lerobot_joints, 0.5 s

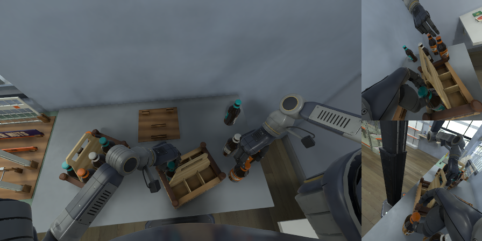R joints 78 75 -122 93 114 -73 -88, 262 -276 229, -31 -5 -95, -18 98 1, 48, tips 15 15 124, 24 78 125, 6 78 125, -10 41 66, -21 39 59. L joints -69 -21 33 111 32 -58 -22, 287 8 193, -9 -10 -99, -54 84 -4, 19, tips 16 -26 124, 23 -60 125, 7 -60 125, -10 -43 56, -22 -42 51. Torso joints 831. Base. Head -6 60. Camera 98 -8 855, 49 -5 -87, -10 -99 0
{"right_j1.pos": 77.7, "right_j2.pos": 75.3, "right_j3.pos": -122.0, "right_j4.pos": 92.7, "right_j5.pos": 114.1, "right_j6.pos": -72.7, "right_j7.pos": -87.9, "right_grip.pos": 50, "right_thumb_x.pos": 14.9, "right_thumb_y.pos": 15.2, "right_thumb_z.pos": 124.0, "right_index_x.pos": 23.7, "right_index_y.pos": 78.4, "right_index_z.pos": 125.2, "right_middle_x.pos": 6.1, "right_middle_y.pos": 78.4, "right_middle_z.pos": 125.0, "right_ring_x.pos": -10.2, "right_ring_y.pos": 40.5, "right_ring_z.pos": 66.1, "right_little_x.pos": -21.1, "right_little_y.pos": 39.4, "right_little_z.pos": 59.5, "left_j1.pos": -68.6, "left_j2.pos": -21.3, "left_j3.pos": 32.5, "left_j4.pos": 111.0, "left_j5.pos": 32.3, "left_j6.pos": -58.3, "left_j7.pos": -22.3, "left_grip.pos": 20, "left_thumb_x.pos": 15.6, "left_thumb_y.pos": -26.4, "left_thumb_z.pos": 124.4, "left_index_x.pos": 23.3, "left_index_y.pos": -60.3, "left_index_z.pos": 125.3, "left_middle_x.pos": 6.8, "left_middle_y.pos": -60.3, "left_middle_z.pos": 124.9, "left_ring_x.pos": -10.1, "left_ring_y.pos": -43.4, "left_ring_z.pos": 55.9, "left_little_x.pos": -21.8, "left_little_y.pos": -41.6, "left_little_z.pos": 51.1, "t1.pos": 831.3, "forward.pos": 0.0, "left.pos": 0.0, "turn_left.pos": 0.0, "pan.pos": -5.7, "tilt.pos": 60.1}

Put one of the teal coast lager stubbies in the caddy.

{"right_j1.pos": 77.8, "right_j2.pos": 75.3, "right_j3.pos": -122.0, "right_j4.pos": 92.7, "right_j5.pos": 114.1, "right_j6.pos": -72.6, "right_j7.pos": -87.9, "right_grip.pos": 51, "right_thumb_x.pos": 15.0, "right_thumb_y.pos": 14.9, "right_thumb_z.pos": 124.0, "right_index_x.pos": 23.6, "right_index_y.pos": 78.6, "right_index_z.pos": 125.2, "right_middle_x.pos": 6.1, "right_middle_y.pos": 78.5, "right_middle_z.pos": 124.9, "right_ring_x.pos": -10.3, "right_ring_y.pos": 40.7, "right_ring_z.pos": 66.1, "right_little_x.pos": -20.8, "right_little_y.pos": 39.5, "right_little_z.pos": 59.5, "left_j1.pos": -68.5, "left_j2.pos": -21.2, "left_j3.pos": 32.7, "left_j4.pos": 111.5, "left_j5.pos": 32.1, "left_j6.pos": -59.2, "left_j7.pos": -22.1, "left_grip.pos": 4, "left_thumb_x.pos": 18.9, "left_thumb_y.pos": -52.5, "left_thumb_z.pos": 115.9, "left_index_x.pos": 21.7, "left_index_y.pos": -48.3, "left_index_z.pos": 121.0, "left_middle_x.pos": 5.6, "left_middle_y.pos": -45.5, "left_middle_z.pos": 117.3, "left_ring_x.pos": -10.4, "left_ring_y.pos": -42.9, "left_ring_z.pos": 56.0, "left_little_x.pos": -21.1, "left_little_y.pos": -40.8, "left_little_z.pos": 51.8, "t1.pos": 831.1, "forward.pos": 0.1, "left.pos": 0.0, "turn_left.pos": 0.0, "pan.pos": -5.8, "tilt.pos": 60.1}
